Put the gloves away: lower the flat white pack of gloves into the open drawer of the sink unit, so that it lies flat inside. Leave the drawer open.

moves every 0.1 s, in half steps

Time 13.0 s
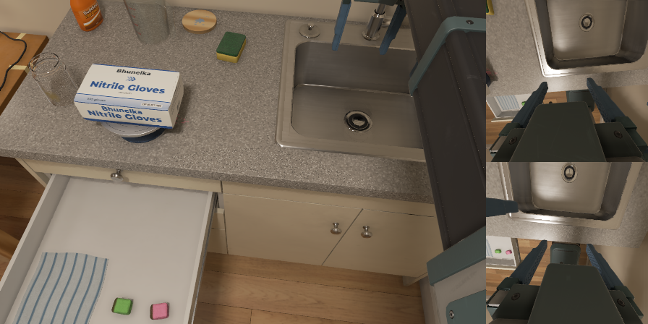C557 R595611369500600500599500488080e599548344 L562611389500600500599500488080e559548364

R501496497 L501496497
R486496490503498505500 L494496490502494496500
R464496480507498512500 L481496477506486494500
R448494469511496514500 L468494461510480489500
R443492465512496516500 L459492450512474485500
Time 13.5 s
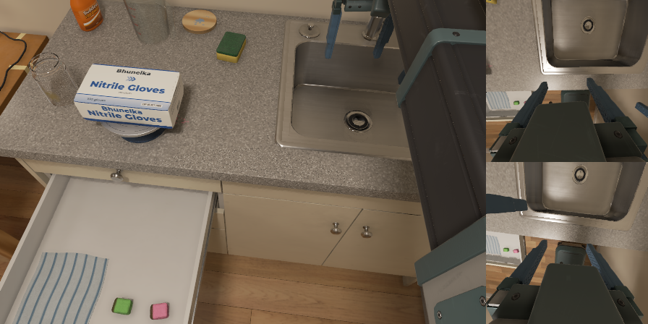C557 R588611365493600505599507490080e597548337 L558611385504600504600496497080e553548357

R442490463512496519500 L453490447512472485500
R443488465512496519500 L449490449512470485500
R446486466512498519500 L449488452514470484500
R447486467510498520500 L447488453514470484500
R447484465510498520500 L444486452513470483500
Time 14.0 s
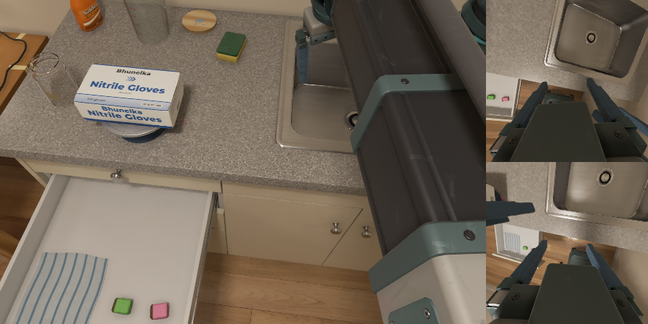C557 R571608356474595516596527495080e594548322 L543609370517596521594478526080e535548334

R449480464510498520500 L442484452511470484500
R451478462510500520500 L440482453512472485500
R452478461510500520500 L438482454512472485500
R456476459510500520500 L434480454514470484500
R457474458510500520500 L432480455514470484500
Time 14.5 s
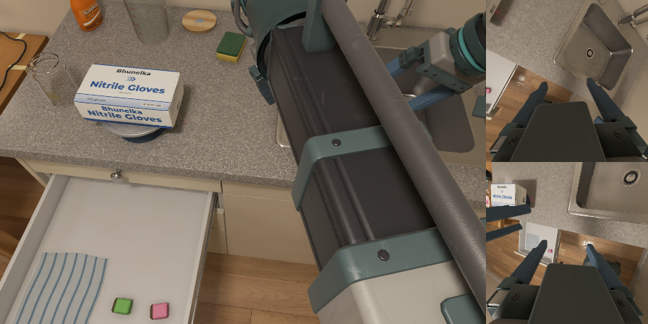C557 R558603346458587524590544499080e592548308 L525605358524590538579460547080e518548312

R456472457510500520500 L426478454512470485500
R459470457508500521500 L425478455512470485500
R462468458508502521500 L420476455514470484500
R464468457508502521500 L419476454514470484500
R466468453508502521500 L419476454512470485500
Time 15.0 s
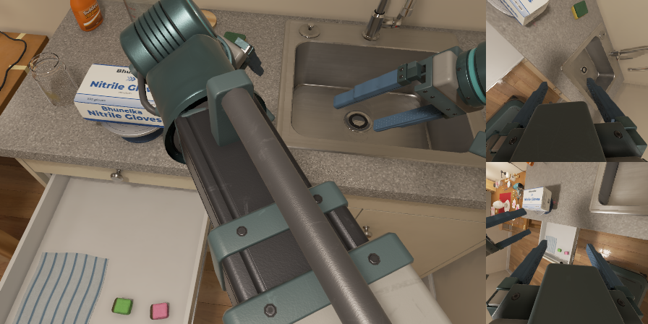C557 R548597335444577531581558502080e591548292 L505600347524582553558445560080e501548291

R469466454508502521500 L418476452512470485500
R471466454506502520500 L415474451512470485500
R475468457504504518500 L414474450512472485500
R485476469504502514500 L414476450512472485500
L413476451512472485500
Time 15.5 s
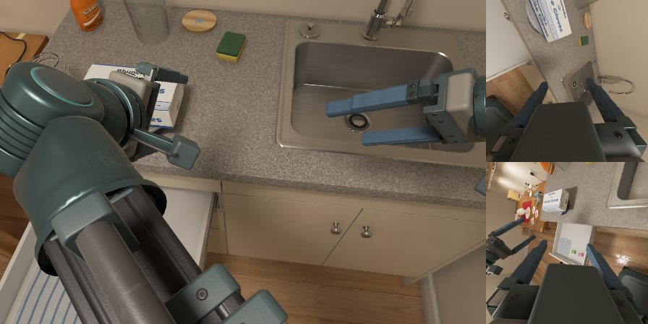C557 R540589324433565536570571503080e592548278 L479593333518571569528430565080e486548272

R501496497501500502500 L418476455511474488500
L420478455510474489500
R502498499 L432482460508478490500
L447484467506484491500
L467488478504490495500
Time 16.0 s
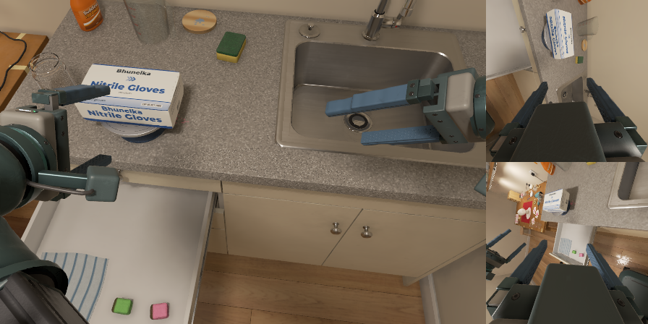C557 R540589324433565536570571503080e592548278 L460588323510563577508423563080e474548259

L487494491502494499500
hold
hold
L503498498
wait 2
R502498496 L504496495
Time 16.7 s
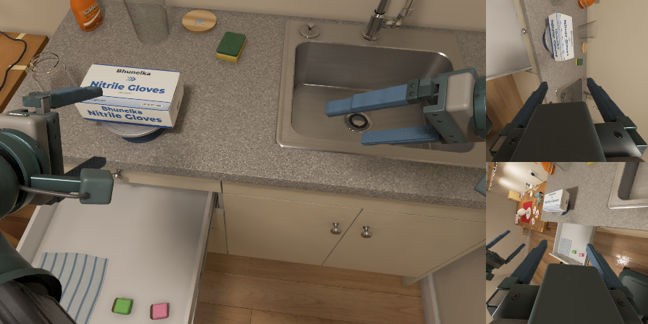C557 R540589324433565536570571503080e592548278 L459588322509563577507422563080e473548258

hold
R503498498
R503498498
hold
hold
R502502499 L503500498
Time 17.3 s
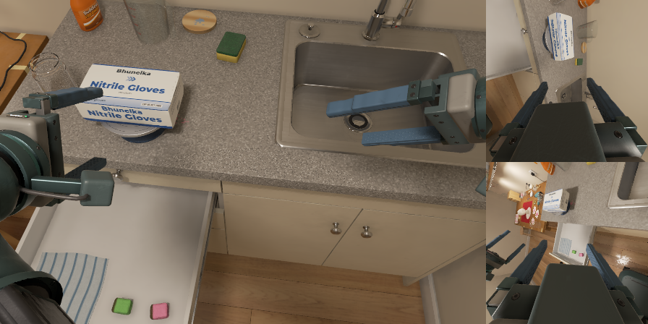C557 R540589324433565536570571503080e592548278 L459588322509563577507422563080e474548258

R502508499e500510500 L503508498e500510500
R502514499e502518499 L502514499e498518501
R503520498e502524499 L502520499e498524501
R503528498e502530499 L502526499e500530500
R502534499e500536500 L502534499e500536500
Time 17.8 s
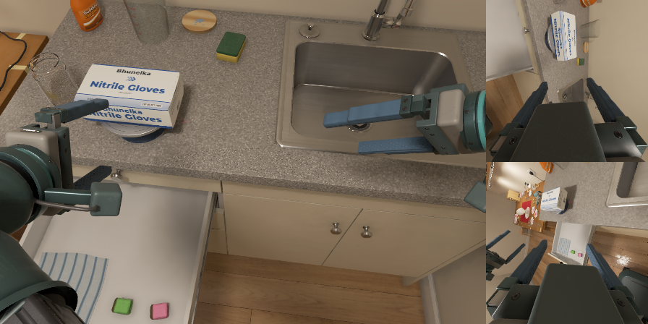C557 R540595324433565536570571503080e592553278 L459594322509563577507422563080e474553258

R502540499e498540501 L502538499e498540501
R501546497e498542501 L503544498e499542503
R501550497e497544502 L503550498e499544503
R502552499e495544503 L502552499e499544506
R502550499e497544502 L502550499e498544504
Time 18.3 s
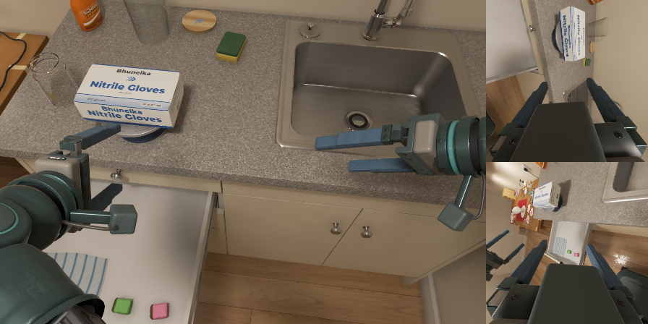C557 R540607324434566536571570503080e591566278 L459606322509564576507423564080e474566258

R503548498e498542501 L501546497e498542501
R503548498e498544501 L501548497e498544501
R502546499e498542501 L502546499e498542501
R502546499e500542500 L503544498e500542500
R501546497e500544500 L503544498e500544500
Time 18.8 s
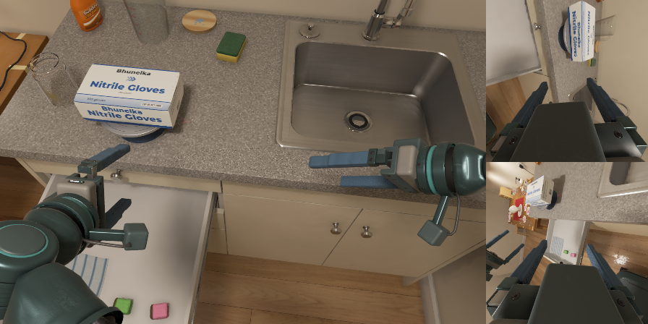C557 R540621324434566536571570503080e591578278 L459620322509564576507423564080e474578258

R501546497e500544500 L502544499e498544501
R502546499e500542500 L502546499e498542501
R502546499e500542500 L502546499e498542501
R503548498e500544500 L502548499e498544501
R503548498e498544501 L501548497e498544501
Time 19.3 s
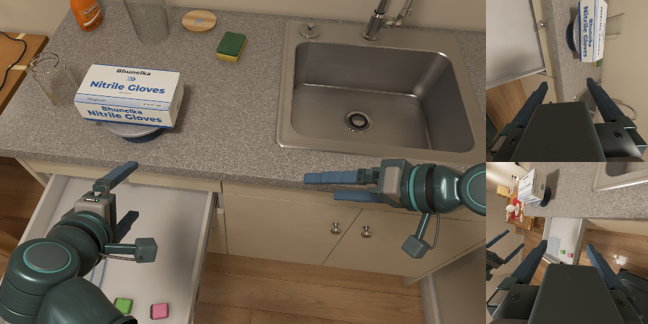C557 R540633324434566536571570503080e591590278 L459632322509564576507424564080e474590259

R502550499e498544501 L501548497e498544501
R502548499e498542501 L502548499e500542500
R502546499e500542500 L502544499e500542500
R502546499e500544500 L503544498e500544500
R502546499e500542500 L503546498e500542500
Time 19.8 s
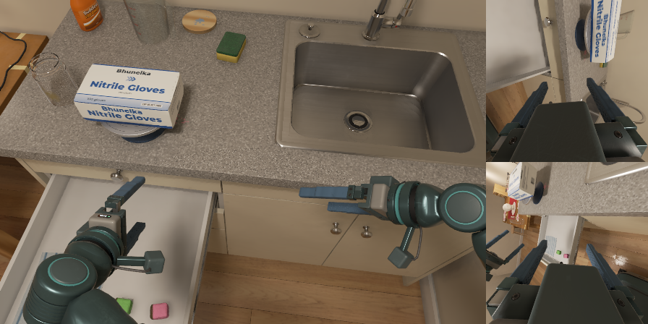C557 R540644324434566536571570503080e591603278 L459644322509564576507423564080e474603258

R502548499e500544500 L502546499e498544501
R502548499e500544500 L502546499e498544501
R501546497e499544498 L502546499e498544501
R501546497e499544498 L502546499e498544501
R502548499e500544500 L501548497e498544501
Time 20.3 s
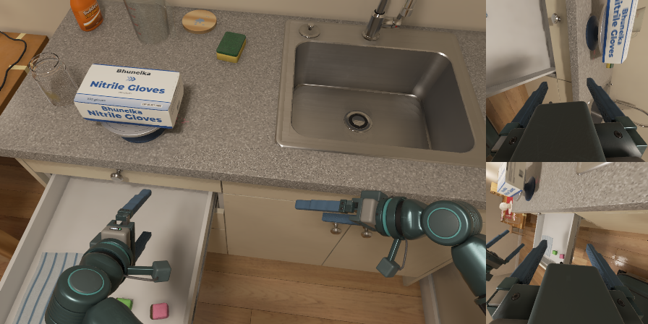C557 R540657324434566536571570503080e591615278 L459656322509564576507423564080e474615258

R502548499e500544500 L501546497e498544501
R502548499e500544500 L502546499e498544501
R502546499e500542500 L502546499e498542501
R502548499e500544500 L502548499e499544503
R503546498e500544500 L502546499e498544501
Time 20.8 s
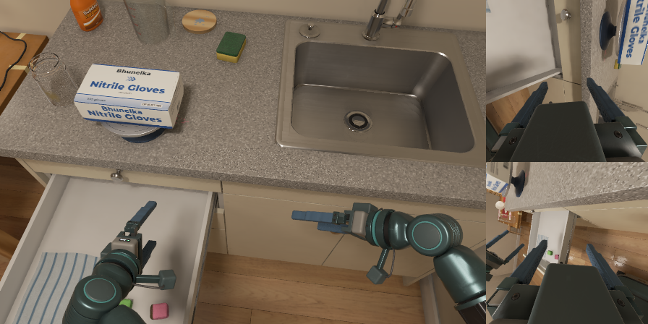C557 R540671324434566536571570503080e591628278 L459670322509564576507424564080e474628258

R503548498e500544500 L502546499e498544501
R502548499e498544501 L502546499e498544501
R500546500e498544501 L502546499e498544501
R501544497e500544500 L502542499e499544498
R501538497e502544496 L501536497e498544497
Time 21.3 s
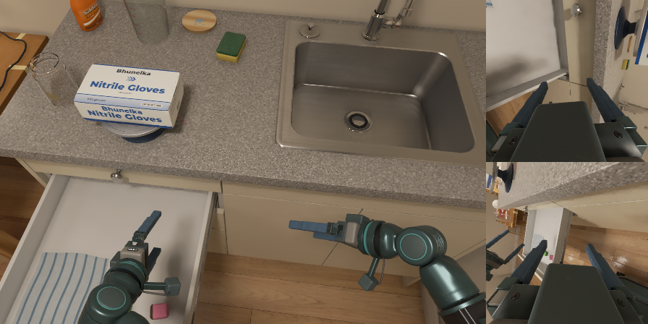C557 R540682324434565536571570503080e591640278 L459681322509564576507423564080e474640258

R502532499e503540498 L501530497e500540496
R502522499e502528499 L502522499e499528498
R502514499e500516500 L502514499e500516500
R502508499e500510500 L502506499e500510500
hold
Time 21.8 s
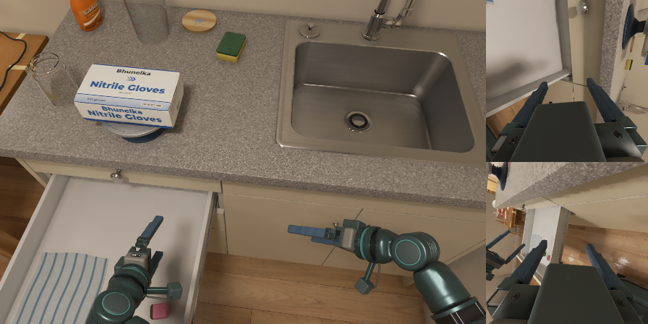C557 R540688324433565536570571503080e592647278 L459687322509563577507422563080e474647258

hold
L501494502502500499500
L503480517509500499500
L507464533521500499500
L507448550527500497500
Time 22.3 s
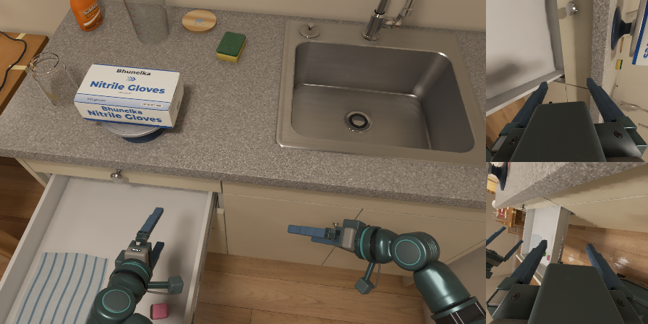C557 R540688324433565536570571503080e592647278 L460682327510555583506416555080e474647259

L508438561533500496500
L508430566536500497500
L510426565536500497500
L509424563536500497500
L510420565537500496500
